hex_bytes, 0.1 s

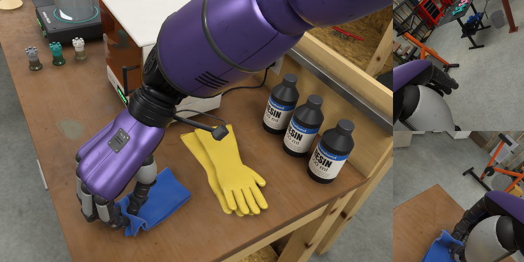R -97 674 417, 5 100 5, -75 7 -66, 3, tips 28 72 213, 36 101 218, 7 101 217, -22 102 213, -48 105 191. L -417 544 -252, 0 100 0, 97 0 -26, 168, tips 26 19 216, 37 -182 218, 7 -183 219, -22 -184 213, -49 -181 180. Camera 1582, 6 70 71, 100 -8 0

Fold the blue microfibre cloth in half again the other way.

7FF7ED7FF800800800FFF80080C7FC8007F27FE8007F37FD8007F48008007F3800800800800800800800000800800800800800800800800800800800800800800800
